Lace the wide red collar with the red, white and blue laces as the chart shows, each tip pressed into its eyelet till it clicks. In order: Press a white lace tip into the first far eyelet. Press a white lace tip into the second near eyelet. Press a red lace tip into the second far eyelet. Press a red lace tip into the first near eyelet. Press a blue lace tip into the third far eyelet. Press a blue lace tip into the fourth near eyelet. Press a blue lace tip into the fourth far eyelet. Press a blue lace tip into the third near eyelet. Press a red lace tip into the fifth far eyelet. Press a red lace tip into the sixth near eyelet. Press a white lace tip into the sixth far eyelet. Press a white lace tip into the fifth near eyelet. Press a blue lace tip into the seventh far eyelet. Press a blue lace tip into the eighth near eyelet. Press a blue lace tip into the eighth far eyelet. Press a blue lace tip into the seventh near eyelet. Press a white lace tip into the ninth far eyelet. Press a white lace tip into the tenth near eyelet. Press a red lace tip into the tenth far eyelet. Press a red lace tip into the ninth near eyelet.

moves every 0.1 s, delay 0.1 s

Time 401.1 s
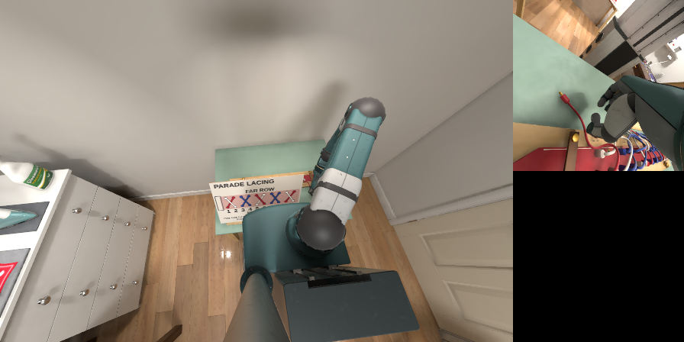C563 R579731337491600503465500406008t517530606i518563608m506544574e578592342 E494563

R522516493500508500500
R512510495500505500500
hold
R500500501
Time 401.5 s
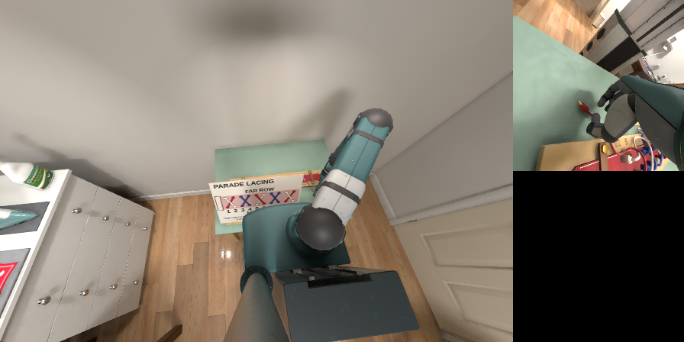C563 R586736334491599504456500410008t517530606i518563608m506544574e586599338 E494563

hold
Rt500504500i500495500
R499504500i501495500
R499509500t500504500i501494500
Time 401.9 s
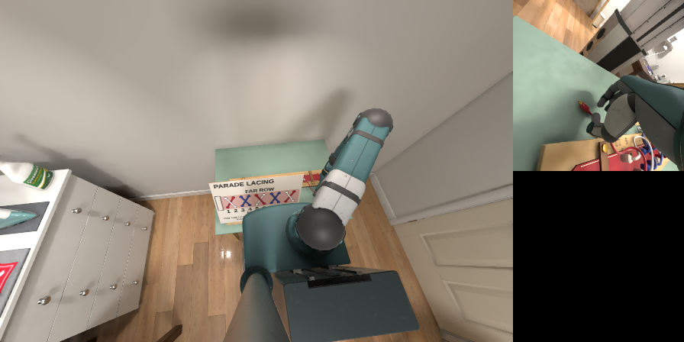C563 R586736335491600504456500410006t517532606i518561608m506544574e586599338 E494563

R500513500t500503500i501494500
R500514500i500495500
R500511500t500502500i500494499
R500506500t500502500
